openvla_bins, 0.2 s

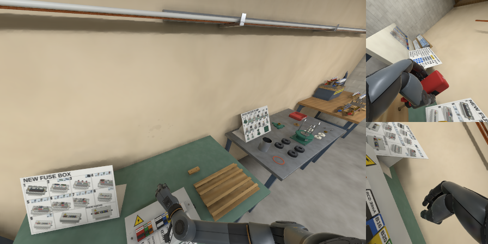R -105 375 663, -12 13 98, -70 -71 1, 10, tips 17 33 124, 25 60 124, 6 60 125, -13 40 67. L -603 538 345, -47 -50 73, 88 -27 38, 36, tips 16 -18 123, 26 -70 124, 6 -70 124, -15 -71 121. Base. Head -14 34. Camera 1664, 0 -83 -56

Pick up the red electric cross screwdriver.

128 128 128 128 128 128 28 128 128 128 128 128 128 128 128 128 128 128 128 129 123 125 128 128 128 55 128 128 128 128 128 128 128 128 128 128 128 128 128 128 128 128 128
